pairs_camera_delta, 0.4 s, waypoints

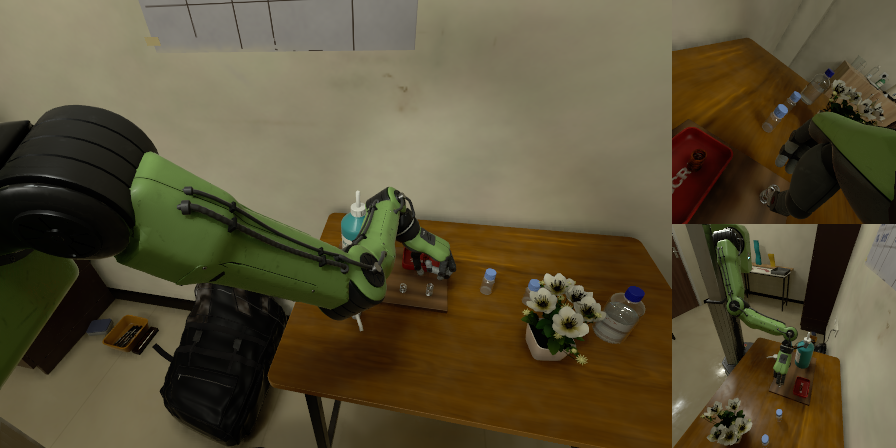R 230 116 869, 10 79 60, 96 8 -26, 30, tips 15 24 124, 23 69 125, 7 69 126, -10 40 66. Base. Camera 729, -6 -78 -62

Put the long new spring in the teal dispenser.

position x=+0 y=+16 z=+1 rotation rx=+0.4 ry=+1.7 rz=+1.3 grip=-1 thumb thumb_x=+0 thumb_y=+0 thumb_z=+0 index index_x=+0 index_y=+0 index_z=+0 middle middle_x=+0 middle_y=+0 middle_z=+0 ring ring_x=+0 ring_y=+0 ring_z=+0 | base forward=+0 left=+0 turn_left=+0.0
